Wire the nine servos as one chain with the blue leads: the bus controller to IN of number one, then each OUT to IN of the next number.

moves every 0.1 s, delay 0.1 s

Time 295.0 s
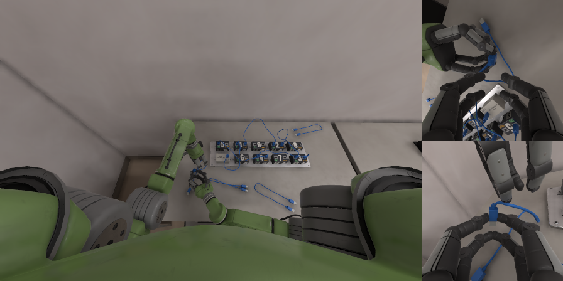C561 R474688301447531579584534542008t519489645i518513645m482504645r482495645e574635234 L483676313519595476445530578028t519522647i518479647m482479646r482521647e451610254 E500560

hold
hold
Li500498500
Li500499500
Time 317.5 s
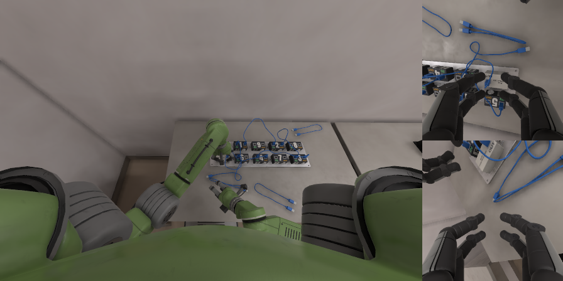C561 R505674279457574551555567450026t518479647i518521647m482521647r482479646e602612220 L513669318517599500402517495027t519522647i518479646m482479646r482521647e458612256 E500560

Re503514504 L483510491496472503500e492506490
Re503514504 L483510490496471504500e493504490
Re503514504 L484511490496471503500
Re503514504 L485511490497471503500
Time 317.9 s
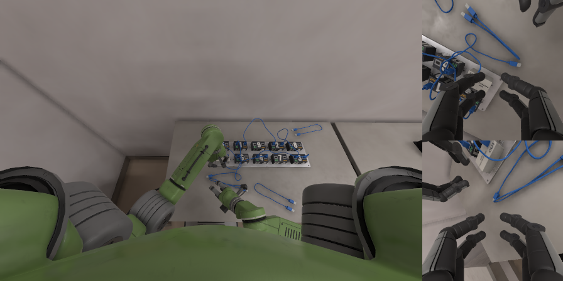C561 R505674279457574551555567450026t518479647i518521647m482521647r482479646e602612220 L506673314512599500412511453027t519522647i518479647m482479646r482521647e455614252 E500560

Re503514504 L485512490497472503500e493503490
Re503514504 L486512490497472503500e494506491
Re503514504 L486512490498471503500
Re503514504 L487512490498471503500
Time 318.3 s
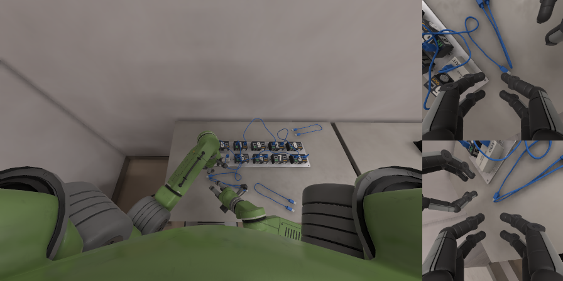C561 R505674279457574551555567450026t518479647i518521647m482521647r482479646e602612221 L500679310508600500440505420027t519522647i518479647m482479646r482521647e451615247 E500560

Re503514504 L488513489498471503500
Re503514504 L489513490499471504500
Re503514504 L489513490499472504500
Re503514504 L490513489499472503500
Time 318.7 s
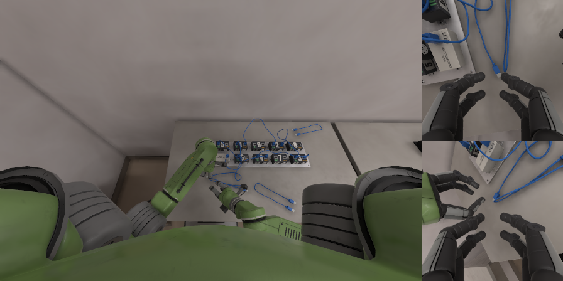C561 R505674279457574551555567450026t518479647i518521647m482521647r482479646e602612221 L495684306503600500480501402027t519522647i518479647m482479646r482521647e449615243 E500560

Re503514504 L492514490500471503500
Re503514503 L493515491500473503500
Re503514503 L496517494500482502500
Re503514503 L497518497500492501500
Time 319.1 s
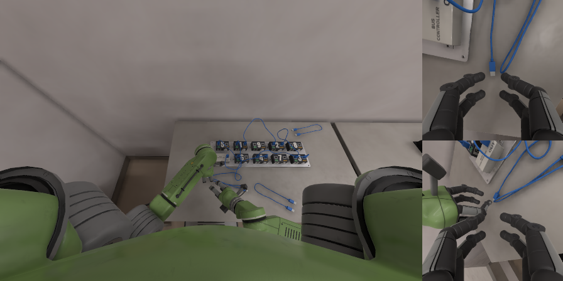C561 R505674279457574551555567450026t518479647i518521647m482521647r482479646e602612221 L491691302498600499520500402027t519522647i518479647m482479646r482521647e447615241 E500560

Re503514503 L499512500
Re503514503 L499506500
Re503514503 L499502500
Re503514503 L499501499
